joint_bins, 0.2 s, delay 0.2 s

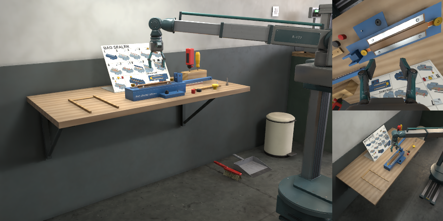R joints 44 96 226 226 0 -96 67, 703 -631 982, 0 0 -100, 93 -36 0, 62. Torso joints 630. Base. Camera 1687 866 1227, -55 -79 -27, -82 58 -1

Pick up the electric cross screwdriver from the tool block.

138 131 123 123 127 125 143 165 128 128 128 128
